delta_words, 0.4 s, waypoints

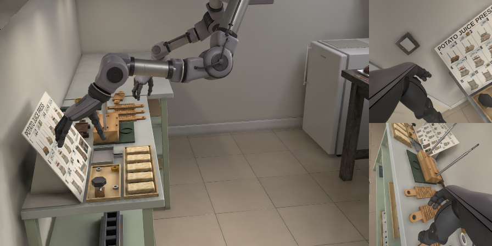R -221 668 2038, -15 98 14, -68 0 -74, 64, tips 15 7 124, 24 86 126, 5 86 125, -11 40 66, -27 37 60. L -302 489 1107, 0 100 0, 99 0 17, 96, tips 15 12 123, 26 -105 124, 5 -106 125, -16 -106 122, -40 -102 103. Base. Camera 757, -1 37 93, 100 2 0

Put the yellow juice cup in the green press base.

R left 1 up 1 away 2 tipaway 0 open 1t500500500i500500500m500500500r500500500l500500500 L left 1 down 1 away 2 tipaway 0 B537413552
